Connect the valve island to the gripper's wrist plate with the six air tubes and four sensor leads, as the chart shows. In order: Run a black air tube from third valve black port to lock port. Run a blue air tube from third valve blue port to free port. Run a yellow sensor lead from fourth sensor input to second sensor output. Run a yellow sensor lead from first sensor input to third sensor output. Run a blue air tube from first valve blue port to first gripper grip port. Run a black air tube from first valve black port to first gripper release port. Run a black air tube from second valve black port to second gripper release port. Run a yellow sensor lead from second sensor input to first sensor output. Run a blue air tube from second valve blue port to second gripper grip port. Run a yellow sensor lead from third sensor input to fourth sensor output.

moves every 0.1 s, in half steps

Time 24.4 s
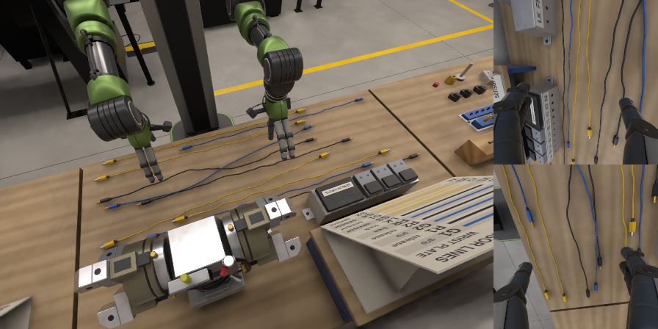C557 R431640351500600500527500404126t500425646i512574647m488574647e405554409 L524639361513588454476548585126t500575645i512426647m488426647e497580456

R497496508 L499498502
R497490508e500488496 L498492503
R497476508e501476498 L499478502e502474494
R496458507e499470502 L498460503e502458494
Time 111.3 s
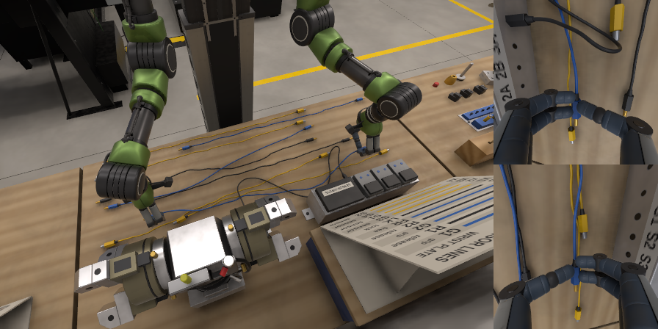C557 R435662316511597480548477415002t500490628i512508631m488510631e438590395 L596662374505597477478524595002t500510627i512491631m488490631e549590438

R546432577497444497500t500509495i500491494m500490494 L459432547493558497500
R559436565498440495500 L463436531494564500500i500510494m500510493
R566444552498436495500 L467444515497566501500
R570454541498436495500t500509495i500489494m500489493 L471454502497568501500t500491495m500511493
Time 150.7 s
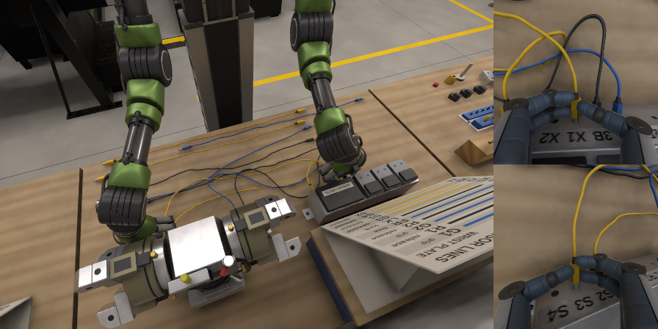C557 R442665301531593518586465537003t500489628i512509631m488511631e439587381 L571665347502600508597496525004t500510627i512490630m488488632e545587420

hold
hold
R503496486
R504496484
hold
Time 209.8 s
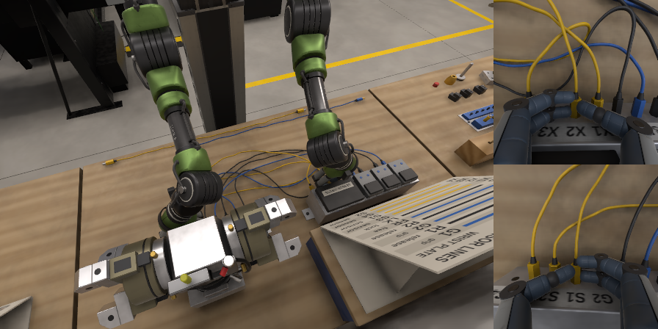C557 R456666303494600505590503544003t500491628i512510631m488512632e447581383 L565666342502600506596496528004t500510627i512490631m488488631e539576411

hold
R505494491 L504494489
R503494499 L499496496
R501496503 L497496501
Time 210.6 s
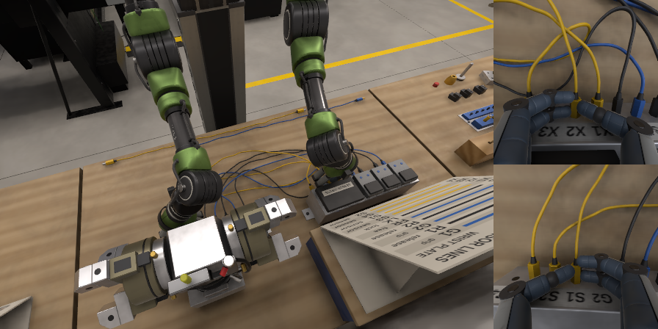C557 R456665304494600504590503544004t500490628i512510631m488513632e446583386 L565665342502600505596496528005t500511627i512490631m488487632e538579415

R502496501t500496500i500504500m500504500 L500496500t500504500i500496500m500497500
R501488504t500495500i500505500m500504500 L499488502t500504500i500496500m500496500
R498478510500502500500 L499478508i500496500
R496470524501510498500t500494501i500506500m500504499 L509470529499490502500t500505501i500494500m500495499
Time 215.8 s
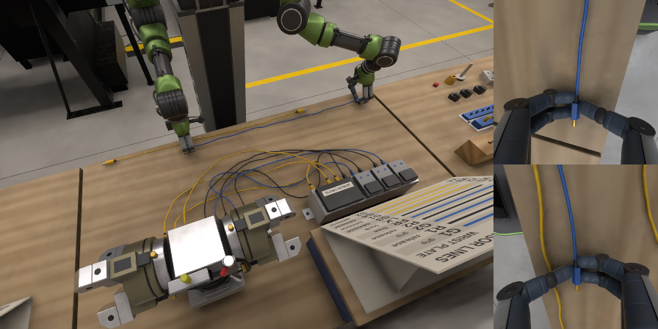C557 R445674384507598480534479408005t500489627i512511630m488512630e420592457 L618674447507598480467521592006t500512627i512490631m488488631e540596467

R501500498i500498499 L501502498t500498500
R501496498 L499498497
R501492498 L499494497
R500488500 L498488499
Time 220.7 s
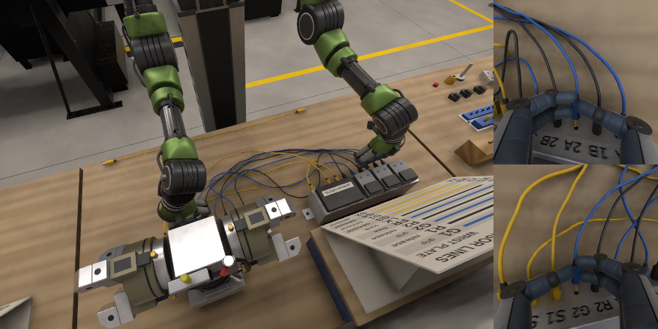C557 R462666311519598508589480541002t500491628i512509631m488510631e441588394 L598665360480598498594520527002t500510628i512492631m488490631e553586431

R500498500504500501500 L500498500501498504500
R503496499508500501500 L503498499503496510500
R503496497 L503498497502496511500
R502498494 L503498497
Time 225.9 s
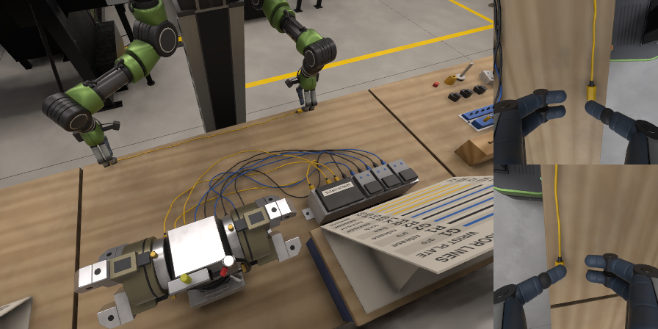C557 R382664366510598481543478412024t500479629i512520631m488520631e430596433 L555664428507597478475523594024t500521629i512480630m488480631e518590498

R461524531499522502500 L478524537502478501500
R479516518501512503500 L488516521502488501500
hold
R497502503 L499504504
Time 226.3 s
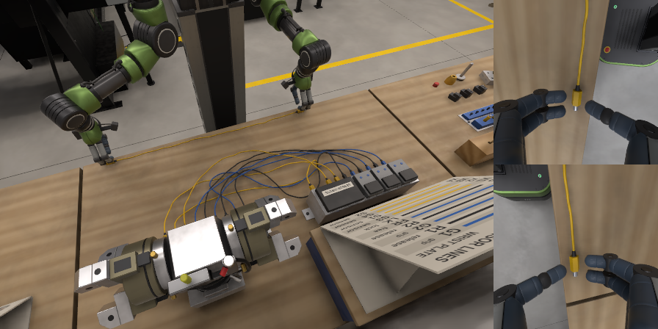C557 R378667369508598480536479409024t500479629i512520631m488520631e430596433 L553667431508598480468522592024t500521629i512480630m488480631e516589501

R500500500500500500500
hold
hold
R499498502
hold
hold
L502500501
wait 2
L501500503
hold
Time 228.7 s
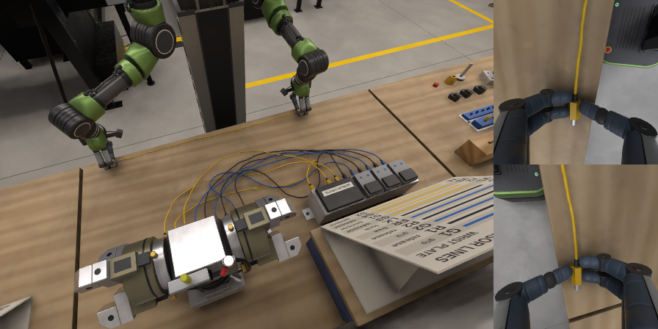C557 R379674368507598480533479408009t500487628i512512631m488514631e429596431 L553674430508598479468522592009t500513627i512487631m488486631e517590499

Ri500498500 Lt500500501i500501499m500503499
Rt500502500i500498499m500496498 Lm500505499
R502504501 L503504499
R502502501 L503502499i500501499m500503499
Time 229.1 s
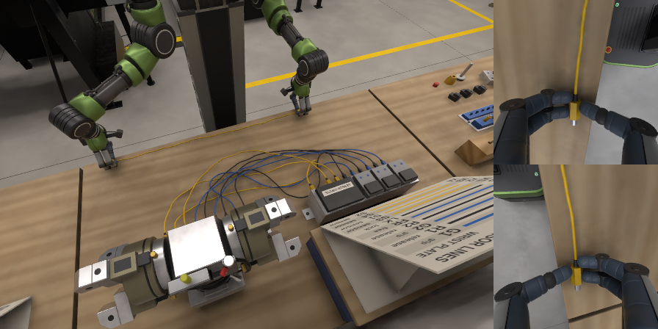C557 R379674368507598480533479408008t500487627i512511631m488514631e429596431 L553674430508598479467522592009t500513627i512487630m488486631e517590499

R502498501i500498499 L501498498i500502499
R502494501 L501494498
R502488501 L500488500
R501482503 L499484502t500498499
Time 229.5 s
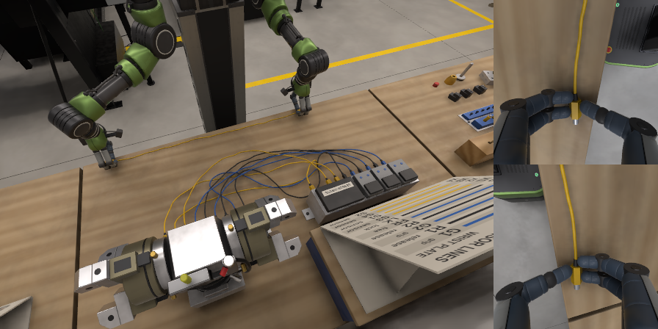C557 R379673368507598480533479408008t500487629i512511631m488513631e429596432 L553673430508598479467522592009t500513628i512488630m488487630e517590499

R501478504 L499480504t500498499m500503499
R501478504 L499480504t500498499i500502500
R501484504 L499484504t500498499
R501490503 Lt500497499i500502499m500504498
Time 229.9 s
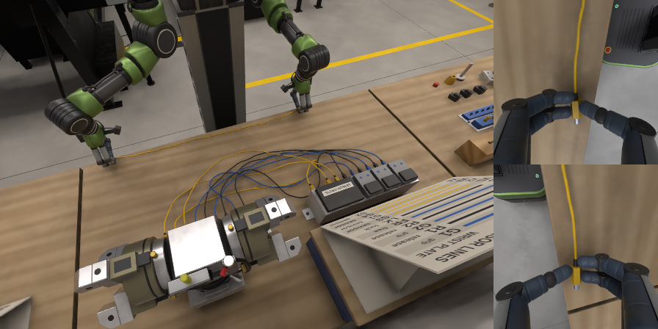C557 R379670368507598480533479408007t500487629i512510630m488513630e430596432 L553670430508597479467522592007t500512628i512490630m488488630e517589500

Rt500502499i500498499m500497499 L500496500t500496499i500503499
Rt500503499i500498499m500496499 Lm500505498
Lt500496498i500504498
R499498502t500504498i500497498m500495498 Lt500495498i500505498m500506497
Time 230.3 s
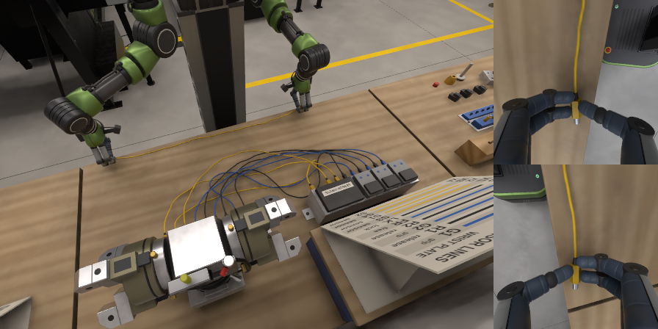C557 R379669368507598480533479408005t500489628i512510630m488512631e430596433 L553670430508597479467522592006t500512628i512490630m488488631e517589500

Rt500504498i500496498 Lt500494497i500505497m500507496
R500496500t500504498m500494497 L500498500499502502500
R507486492498494499500t500505498 L502486490499508502500t500494497i500506497m500508496
R518474481498486499500i500495498m500493496 L502472477500514500500t500493497i500507496m500508495
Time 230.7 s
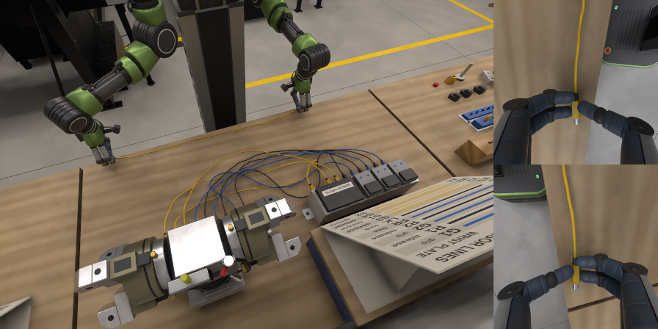C557 R379669368508598480534479408004t500489628i512509630m488512631e430596433 L553669430507597479469522592005t500511627i512490630m488489631e517589500

R529458468498476499500t500506497i500495497 L502458460496526499500m500509495
R537448456498466499500i500494497m500492495 L503450446491534495500
R545442446497458497500 L504444431488544493500t500492496i500508495m500510494
R550442437498450495500t500507496i500493496m500491494 L503442420484552492500
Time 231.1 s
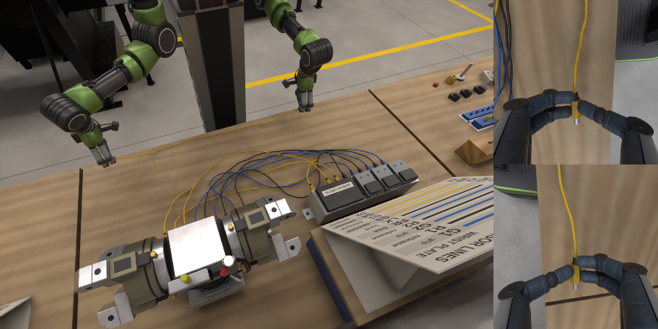C557 R385660361512597481550477416004t500489628i512509630m488512631e429596432 L553661421505596474487527596004t500511628i512490630m488489631e521591498

R554444432498448495500 L501444415486558491500
R557448429498446495500 L501450413491560490500t500491495i500510494m500512493
R559456430498446495500t500508496i500492496m500489494 L502456411495560492500
R559462430498444495500 L503462410497560490500
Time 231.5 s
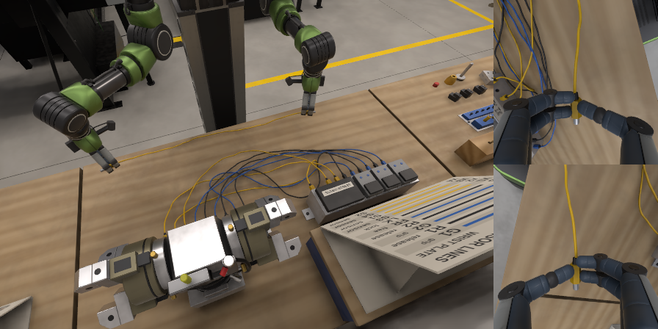C557 R395651349520597485573475437004t500489628i512509630m488512631e427596427 L553652405499594467523532592004t500511628i512490630m488489631e526593490

R559470430498442493500t500509495i500491495m500489493 L501470409501560492500
R560476428498442493500t500510494m500488492 L502476407505560491500
R561484426498440493500 L502484405513560494500
R563490425498440493500 L501490403517558495500
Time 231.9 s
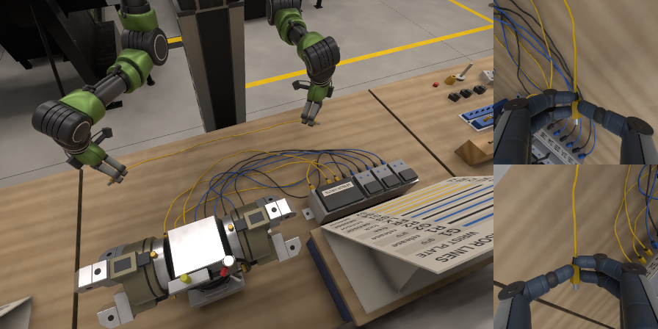C557 R406647336528596493590472466003t500489628i512509631m488511631e426595418 L554647388492596471556528578004t500511628i512490630m488489631e531596475

R565498426500440494500 L502498401523554500500
R566506424500440494500 L502506399525550501500
R566518422500438494500 L503516397523552500500t500490495m500512492
R567528420500438494500 L503528397515556499500
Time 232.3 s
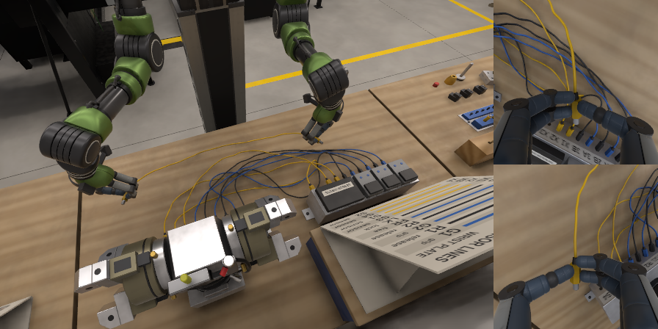C557 R418648322532595505595468501003t500489628i512509631m488511631e426592405 L554648371485598490579518559004t500511628i512490630m488489631e535594451

R568544416501440496500t500511494i500490494m500487491 L504544395507558498500
R567558416501444496500 L504558395503558499500
R557564425501454496500 L505564408499546497500
R543560439499468497500 L509562429499532497500
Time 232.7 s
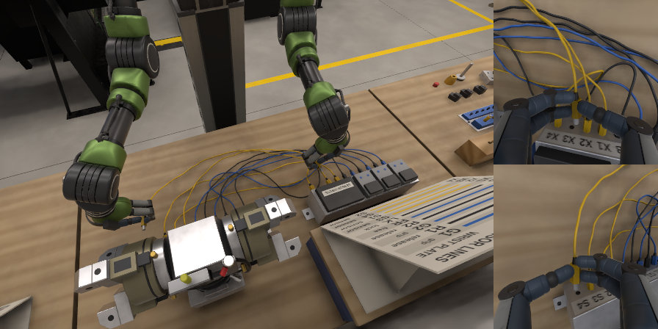C557 R430658307530594518588465533003t500489628i512509631m488511631e429586389 L555658352484599500594515530004t500510628i512490630m488489631e537588432

R528546459499482497500 L508548454496518499500
R515532476498490499500 L506534472498510499500
R508516490 L504518489
R503508497 L502510494498502499500
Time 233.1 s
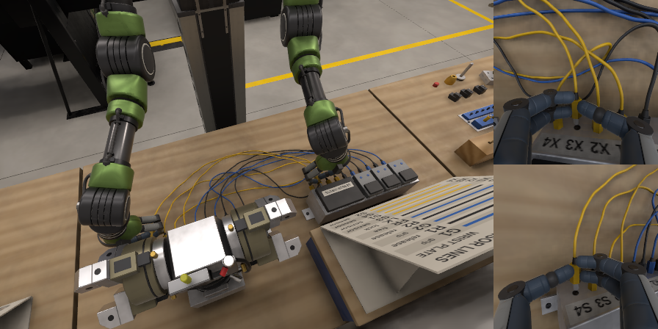C557 R433665301529593521584465541003t500489628i512509631m488511631e430581380 L556665345485599501597515521004t500510628i512490630m488489631e537585424

R503502499 L503504497t500491495m500513491
R503500497 L503500497
R503498497 L503498497
hold
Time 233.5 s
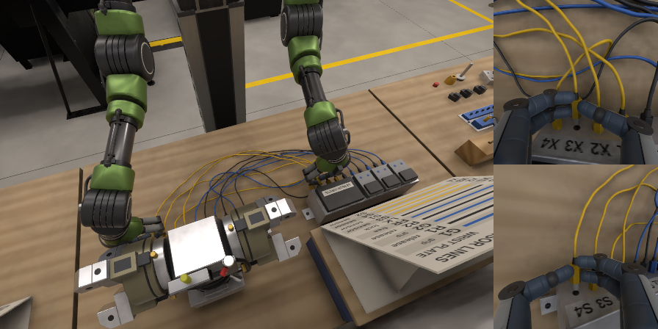C557 R434665300529593521584465541003t500489628i512509631m488511631e430580379 L556666345485599501597514521004t500511628i512490630m488489631e538584424

R502498501
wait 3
Rt500510495m500486490
hold
R501496503
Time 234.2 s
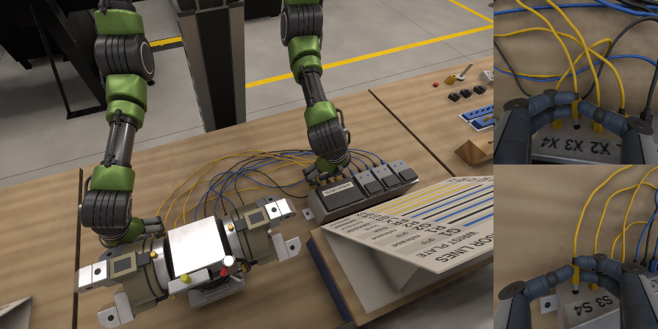C557 R434665300529593521584465541003t500489628i512509631m488511631e430580378 L556665344485599500597515520004t500511628i512490630m488489631e538584424

hold
hold
R501498503
Lt500491496i500510493m500513490
hold
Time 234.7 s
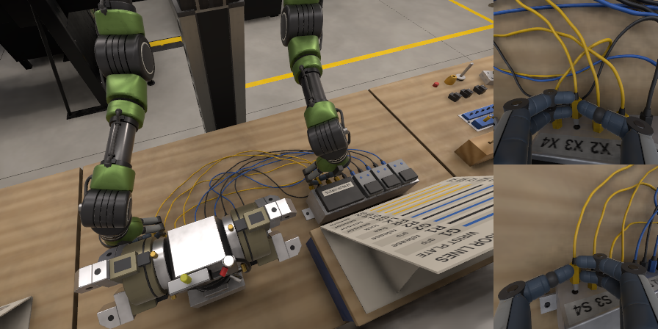C557 R434665300529593521584465541003t500489628i512508631m488511631e430580378 L556666344485599500597515520004t500511628i512490630m488489631e538584424

Rt500512494i500489493m500485489 L501500498t500490495i500512492m500515489
R502498501504502501500t500513492i500488492m500484488 L501498496501496503500t500488493i500513491m500516488
R503496499506504502500t500514492 L502498494501492503500
R504496495506504502500m500483487 L503498491501492503500
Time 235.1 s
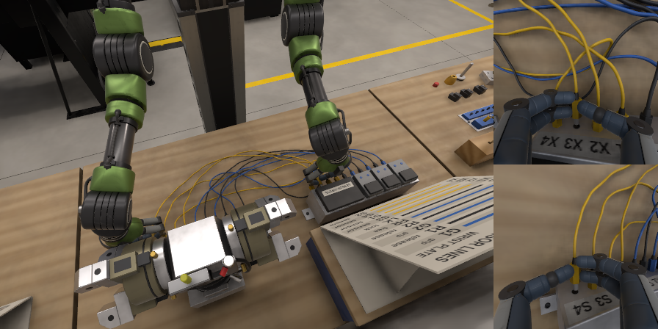C557 R434665300529593522585465539003t500489628i512509631m488511631e430579377 L556665344484599500596515523004t500511628i512491630m488489631e538584423

R505498493i500487492 L504500489
R503498491 L504500489
R503498492 L503500491
R503496492 L503500491
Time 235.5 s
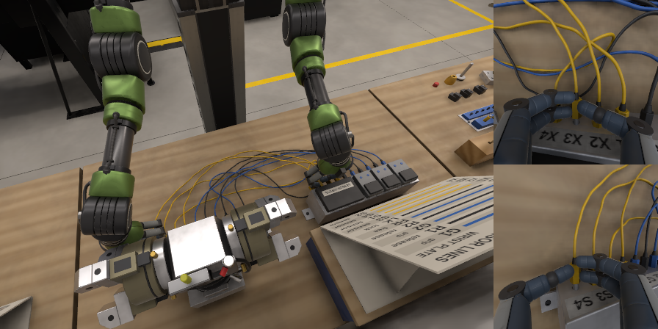C557 R435665299528593523585464538003t500489628i512508631m488511631e431576374 L557665342484599501596516524004t500511628i512491630m488489631e539582420

R505498493 L505500487
R505498491
L505500487
L505500487
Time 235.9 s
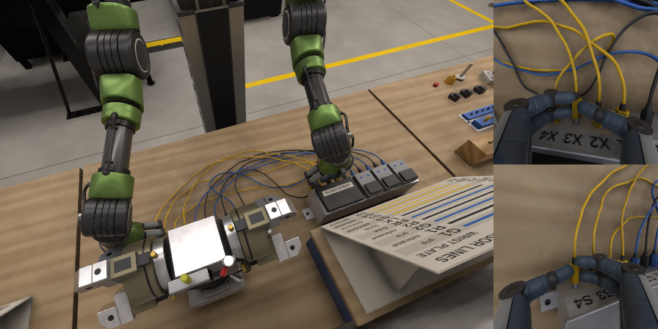C557 R435665298528593523585464538003t500489629i512508631m488511631e431575372 L557665342484599501596516524004t500511628i512491630m488489631e539581419

Lt500486490i500512493m500514492
hold
hold
L505500487
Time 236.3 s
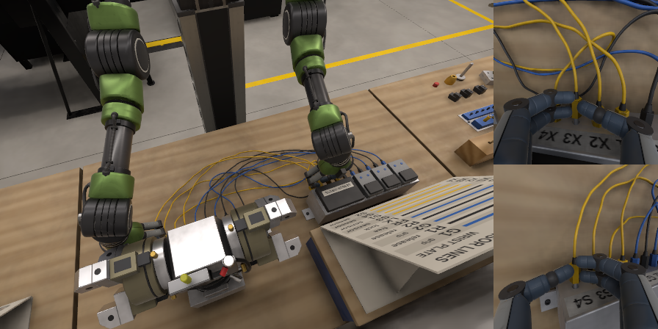C557 R435665298528593523585464538003t500489629i512508631m488511631e431574371 L557665342483599501596516524004t500510628i512490630m488489631e539581419

L505500485
hold
L506500483
hold
hold
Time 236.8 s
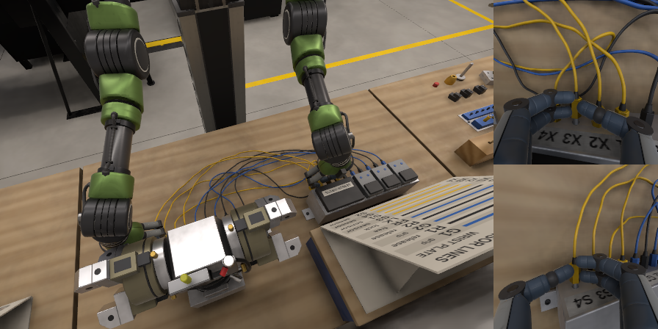C557 R435665298528593523585464538003t500489629i512508631m488511631e431574371 L557666342483599501596516524004t500510627i512490630m488489631e539581418

hold
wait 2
L502500490
L499500497
L497500501
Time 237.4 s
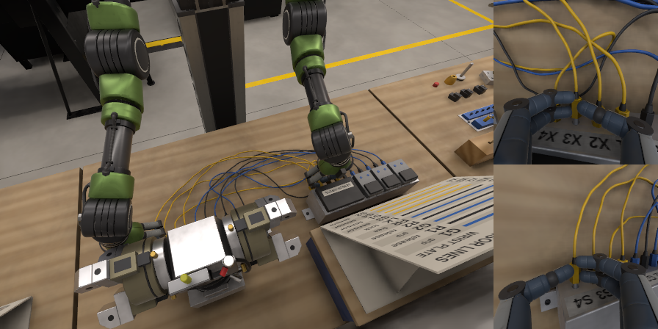C557 R435665298528593523585464538003t500489629i512508631m488511631e431574371 L557666342484599500596516524004t500510627i512490630m488489631e539581419

L498500506
L495500507
L495500507
hold
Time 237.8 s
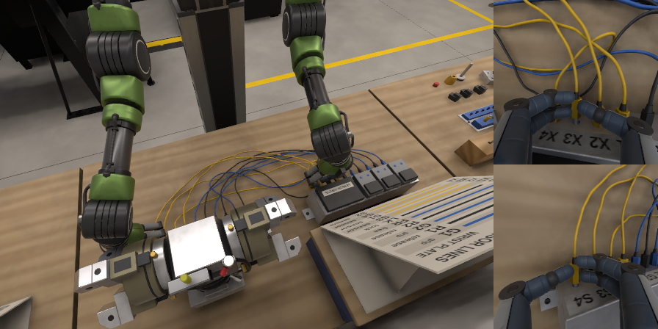C557 R435665297528593523585464538003t500489629i512508631m488511631e431575372 L557665342484599500596516524004t500510627i512490630m488489632e538582421

hold
hold
hold
hold
Rt500513493m500483486 L500502506503498503500
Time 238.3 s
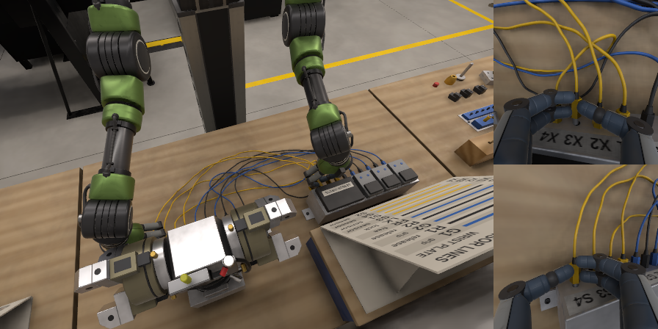C557 R435665297528593523585464538003t500489629i512508631m488511631e431575372 L556665343483599500596516524004t500510627i512490630m488489632e538583421

L500502506504494506500
L501502504504494506500
hold
L503500499
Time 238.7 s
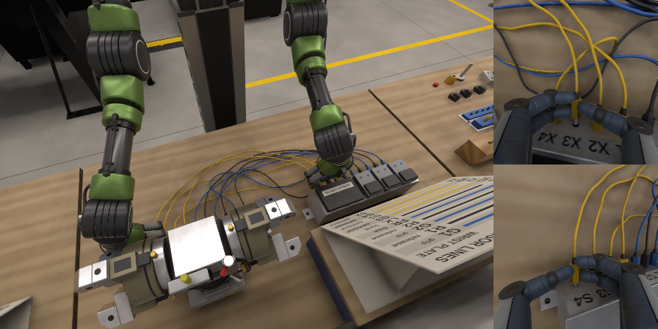C557 R435665297528593523585464538003t500489629i512508631m488511631e431575372 L556666343481598502594518527004t500510627i512490630m488489632e539582419

L504500495
L503500492
L503500491
hold
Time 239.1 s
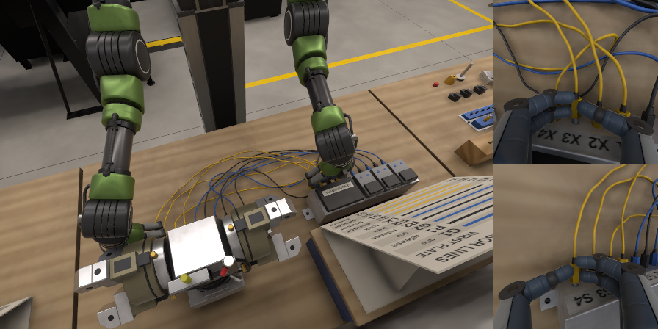C557 R435665297528593523585464538003t500489629i512508631m488511631e431575372 L557665342481598502594518527004t500510627i512490630m488489632e540580418

hold
L501502496
hold
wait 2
R505498493496500499500 L504502489496498499500
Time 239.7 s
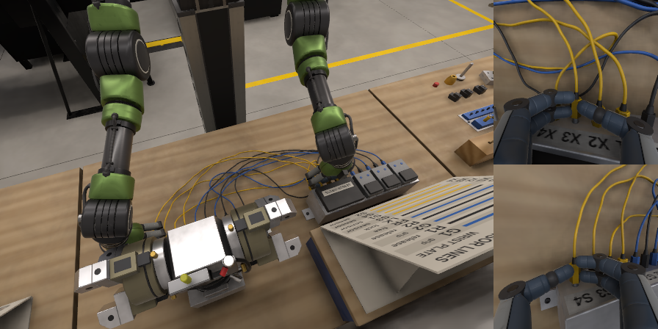C557 R435665297528593523585464538003t500489629i512508631m488511631e431575372 L557665342481598502594518527004t500510627i512490630m488489632e540580417

R507498486494500498500 L507502481492498499500
R509496476 L509500474
R510496472496500499500 L510500472496498499500
R510494472 L510500472
